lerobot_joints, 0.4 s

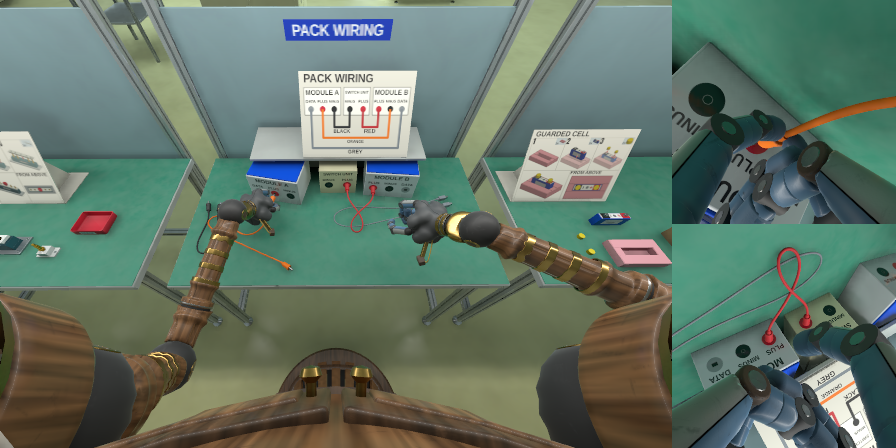R joints 85 69 -118 136 34 -46 31, 578 -207 205, 59 41 -69, 57 40 72, 0, tips 0 35 114, 24 0 179, 0 -8 140, -24 0 179. L joints 79 21 -86 103 20 -60 2, 749 274 60, 68 -14 -72, -71 14 -69, 0, tips 0 -35 114, 11 0 178, 0 8 139, -12 0 179. Torso joints 496. Base. Head 0 56. Camera 106 -1 878, 56 0 -83, 0 -100 0
{"right_j1.pos": 84.8, "right_j2.pos": 69.1, "right_j3.pos": -117.6, "right_j4.pos": 135.6, "right_j5.pos": 33.6, "right_j6.pos": -45.5, "right_j7.pos": 31.3, "right_grip.pos": 0, "right_thumb_x.pos": 0.0, "right_thumb_y.pos": 34.6, "right_thumb_z.pos": 114.5, "right_index_x.pos": 24.3, "right_index_y.pos": 0.3, "right_index_z.pos": 178.7, "right_middle_x.pos": 0.0, "right_middle_y.pos": -8.0, "right_middle_z.pos": 139.6, "right_ring_x.pos": -24.2, "right_ring_y.pos": 0.0, "right_ring_z.pos": 179.2, "left_j1.pos": 78.6, "left_j2.pos": 20.6, "left_j3.pos": -86.4, "left_j4.pos": 103.3, "left_j5.pos": 20.1, "left_j6.pos": -60.0, "left_j7.pos": 1.7, "left_grip.pos": 0, "left_thumb_x.pos": 0.0, "left_thumb_y.pos": -34.5, "left_thumb_z.pos": 114.4, "left_index_x.pos": 11.4, "left_index_y.pos": -0.2, "left_index_z.pos": 178.4, "left_middle_x.pos": -0.1, "left_middle_y.pos": 8.0, "left_middle_z.pos": 139.4, "left_ring_x.pos": -11.8, "left_ring_y.pos": 0.1, "left_ring_z.pos": 178.6, "t1.pos": 495.9, "forward.pos": 0.0, "left.pos": 0.0, "turn_left.pos": 0.0, "pan.pos": 0.1, "tilt.pos": 56.1}

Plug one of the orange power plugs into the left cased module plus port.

{"right_j1.pos": 84.8, "right_j2.pos": 69.1, "right_j3.pos": -117.6, "right_j4.pos": 135.6, "right_j5.pos": 33.6, "right_j6.pos": -45.5, "right_j7.pos": 31.3, "right_grip.pos": 0, "right_thumb_x.pos": 0.0, "right_thumb_y.pos": 34.8, "right_thumb_z.pos": 121.5, "right_index_x.pos": 24.4, "right_index_y.pos": 0.3, "right_index_z.pos": 178.7, "right_middle_x.pos": 0.0, "right_middle_y.pos": -15.6, "right_middle_z.pos": 127.2, "right_ring_x.pos": -24.3, "right_ring_y.pos": 0.0, "right_ring_z.pos": 179.1, "left_j1.pos": 74.8, "left_j2.pos": 21.9, "left_j3.pos": -83.9, "left_j4.pos": 101.9, "left_j5.pos": 20.2, "left_j6.pos": -59.6, "left_j7.pos": 3.1, "left_grip.pos": 0, "left_thumb_x.pos": 0.0, "left_thumb_y.pos": -34.7, "left_thumb_z.pos": 121.6, "left_index_x.pos": -1.0, "left_index_y.pos": 0.2, "left_index_z.pos": 171.8, "left_middle_x.pos": 0.0, "left_middle_y.pos": 15.4, "left_middle_z.pos": 127.3, "left_ring_x.pos": 0.7, "left_ring_y.pos": -0.5, "left_ring_z.pos": 171.5, "t1.pos": 495.9, "forward.pos": 0.0, "left.pos": 0.0, "turn_left.pos": 0.0, "pan.pos": 0.0, "tilt.pos": 56.0}
